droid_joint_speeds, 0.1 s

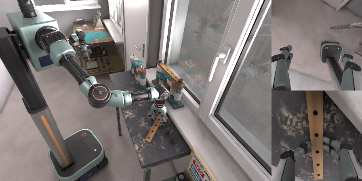R joints 6 55 67 55 -83 50, 408 -626 17, 0 0 -100, 36 -93 0, 26, tips 0 -21 145, 12 22 146, -12 22 146. L joints 5 23 112 25 -115 99, 424 326 69, 0 0 -100, 0 -100 0, 126, tips 0 75 145, 12 -74 147, -12 -74 147. Torso joints 837. Base. Camera -112 -1030 782, 51 59 -62, 76 -65 0

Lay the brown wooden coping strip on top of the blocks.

[-0.15, 0.04, 0.21, 0.05, 0.02, -0.26, 0.91, 0.000, 0.000, 0.000, 0.000, 0.000, 0.000, 0.000, 0.000, 0.000, 0.00, 0.00, 0.00, 0.00, 0.00, 0.00, 0.00, 0.000, 0.000, 0.000, 0.000, 0.000, 0.000, 0.000, 0.000, 0.000, 0.000, 0.000, 0.000, 0.00]
